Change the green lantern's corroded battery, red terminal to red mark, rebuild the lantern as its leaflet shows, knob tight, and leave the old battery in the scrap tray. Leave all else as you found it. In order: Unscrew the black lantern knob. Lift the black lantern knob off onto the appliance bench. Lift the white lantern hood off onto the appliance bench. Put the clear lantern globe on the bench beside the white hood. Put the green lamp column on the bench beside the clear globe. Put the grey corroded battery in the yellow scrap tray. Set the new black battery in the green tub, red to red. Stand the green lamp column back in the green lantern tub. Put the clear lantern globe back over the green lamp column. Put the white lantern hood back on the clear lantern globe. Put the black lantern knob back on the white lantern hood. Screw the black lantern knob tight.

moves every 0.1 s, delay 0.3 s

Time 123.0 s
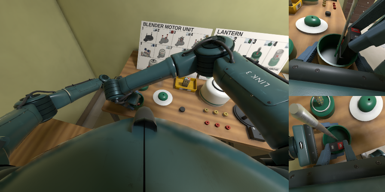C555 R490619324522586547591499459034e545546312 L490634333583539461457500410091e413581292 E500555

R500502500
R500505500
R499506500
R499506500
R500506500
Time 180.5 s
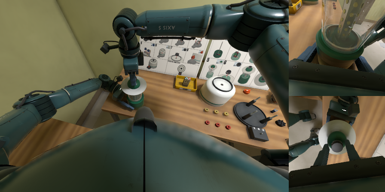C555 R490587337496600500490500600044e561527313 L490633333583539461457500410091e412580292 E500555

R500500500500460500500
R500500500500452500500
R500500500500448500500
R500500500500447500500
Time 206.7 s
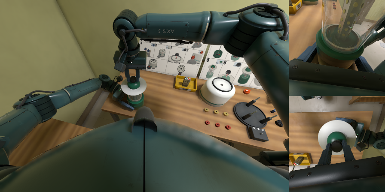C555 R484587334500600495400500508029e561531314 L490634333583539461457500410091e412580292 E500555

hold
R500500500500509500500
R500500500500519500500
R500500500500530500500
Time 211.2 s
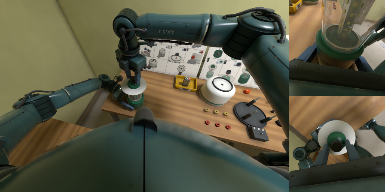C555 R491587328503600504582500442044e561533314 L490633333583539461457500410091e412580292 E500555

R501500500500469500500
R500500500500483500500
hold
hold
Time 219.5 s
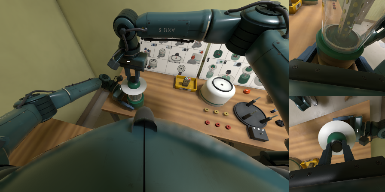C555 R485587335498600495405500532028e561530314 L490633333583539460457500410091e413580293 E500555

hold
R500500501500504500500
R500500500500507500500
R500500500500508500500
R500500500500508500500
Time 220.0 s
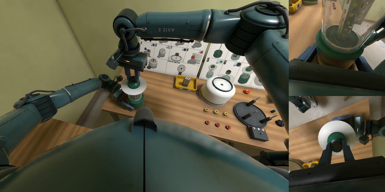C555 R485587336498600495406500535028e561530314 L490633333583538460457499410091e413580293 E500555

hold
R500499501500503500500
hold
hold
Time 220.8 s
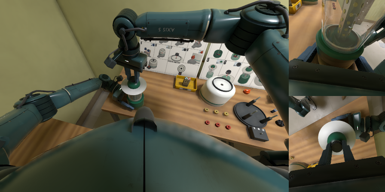C555 R485587336498600496411500545028e561530314 L490633333583538460457500410091e413580293 E500555

R501500500500507500500
R501499500500506500500
R501499501500505500500
hold
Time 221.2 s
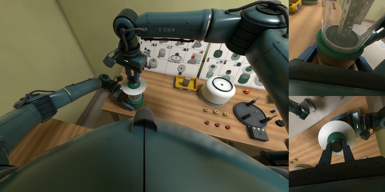C555 R485587336498600496414500551028e561530314 L490633333583538460457500410091e413580293 E500555

hold
hold
R500500500500504500500
R500500500500507500500
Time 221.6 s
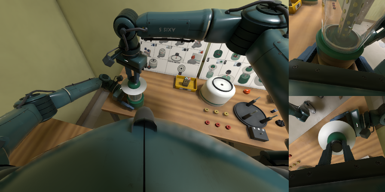C555 R486587336497600496418500557028e561530314 L490633333583539460457499410091e413580293 E500555

R501500500500508500500
R501500500500508500500
R501499500500508500500
R501499500500507499500
hold
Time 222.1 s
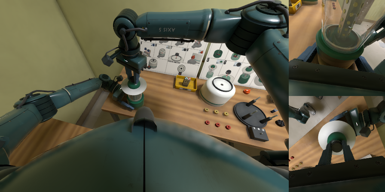C555 R486587336497600496421500561028e561530314 L490633333583538460457500410091e413580293 E500555

hold
R501499500500501500500
R501499500500500500522
hold
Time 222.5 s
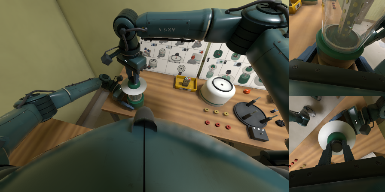C555 R486587337497600496426500567028e561530314 L490633333583539460457500410091e413580293 E500555

hold
hold
R499501500
hold
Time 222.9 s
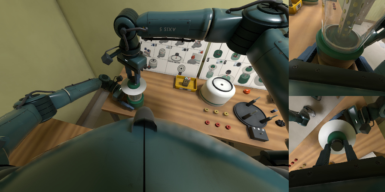C555 R486586337497600497426500567041e562529314 L490633333584538461458500409091e412580292 E500555

hold
R500500500
hold
R500499500500500500510 L500500500500500500519
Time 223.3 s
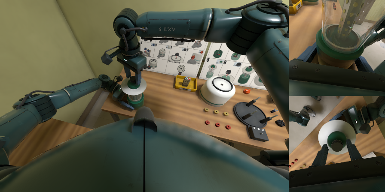C555 R486587337497600497426500567050e561530314 L490633333584538461458500409091e412581292 E500555

R500493500
R500487499
R500490499
hold
hold
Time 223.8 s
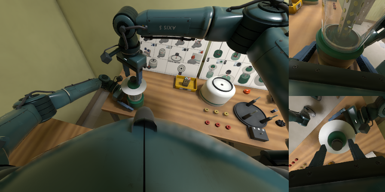C555 R486585337497600497426500567060e561529314 L490633333584538461458500409107e412581292 E500555

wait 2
R500494500500500500505 L496499503
R501486500500500500513 L492498505
R501480500 L487497508
R502478500500500500509 L484496509
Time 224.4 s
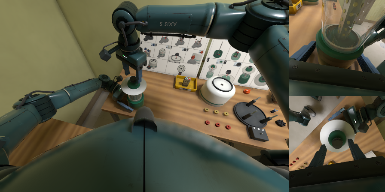C555 R486583336497600497426500567060e561528314 L490633333584538461458500409110e412581292 E500555

R503478500500498500500 L483495509
R506479498499496500504 L482495508
R511482496500493500500 L481495508
R517487494500489500504 L481494507
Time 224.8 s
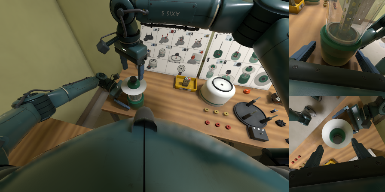C555 R487575336497600497426500567080e562524313 L485632336584538461458500409110e412579293 E500555

R523491492500486500500 L481494507
R527492490500484499504 L481494506500499500500
R527492489500483499500 L481492503501496501500
R526493488500483500504 L480489500501493502500
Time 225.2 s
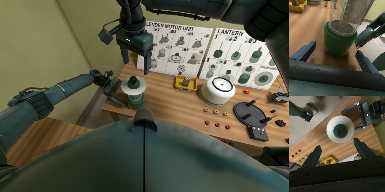C555 R491568335497600496419500559088e567520312 L477630339584538461458500409110e410577294 E500555

R525493487499484500500 L479487496500491502500e465488482
R526493488499484500504 L479484493500490502500
R525493489500484500500 L479483493500489502500
R525492489500484500504 L480483494500489502500
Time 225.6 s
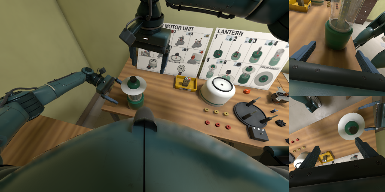C555 R501564329498600496407500537096e578520309 L468626341585540466463500407110e403575290 E500555

R526491489500483499500 L479484493500489503500
R527490489500483499504 L478484492501489503500
R527490488499484500500 L477483492501489502500
R525491488499485500500 L479483493500489502500
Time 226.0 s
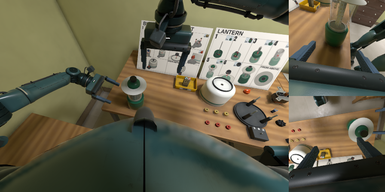C555 R512561323499600496401500514104e589520306 L459619338588543480478499402110e388569280 E500555

R519494491500488500500 L484487496500492502500
R512496494500492499500 L488492498500495501500
R506499497500496499500 L494496499
L498499499500499500500
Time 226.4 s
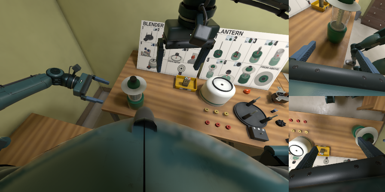C555 R523557317500600495401500489108e599520300 L449612334588547495495499400110e377561268 E500555

hold
hold
hold
hold
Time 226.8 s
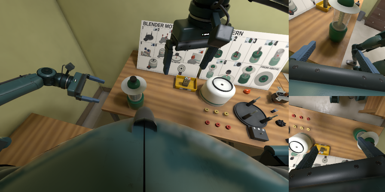C555 R526556315501600496402500481108e602521298 L446609333588548500500500400110e375559265 E500555

hold
hold
hold
hold
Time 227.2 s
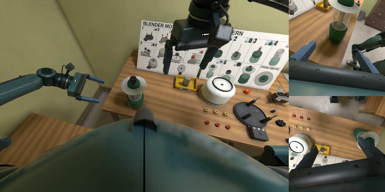C555 R526556315501600496402501481108e602521298 L446609333588548500500500400110e374559265 E500555

hold
hold
hold
hold
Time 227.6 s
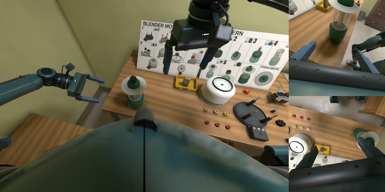C555 R526556315501600496402501481108e602521298 L446609333588548500500500400110e374559265 E500555

done
